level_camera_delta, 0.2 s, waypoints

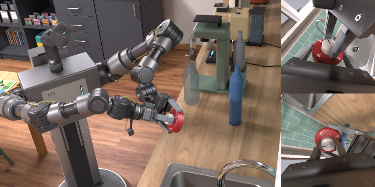R 7 968 1180, 88 47 12, -36 47 80, 42. L 29 979 1184, 50 10 -86, -44 88 -16, 93. Camera 1228, -6 58 82, 99 10 0

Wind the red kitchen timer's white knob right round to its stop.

R500499500546525506490 L499500500500500500490
